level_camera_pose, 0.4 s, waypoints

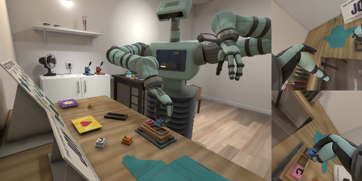R 97 213 453, -8 99 -6, 58 0 -82, 19, tips 13 22 105, 18 53 106, 3 54 105. L 300 49 464, 0 100 0, 9 0 100, 81, tips 13 10 103, 18 -89 104, 3 -90 105. Base. Camera 290, 1 24 97, 100 -3 0
R524553363492599494558500418019t500500500i500500500m500500500 L575512366500600500509500600081t500500500i500500500m500500500 B500500500

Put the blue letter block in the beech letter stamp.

R525556363492599494558499419005t500507498i500495499m500498499
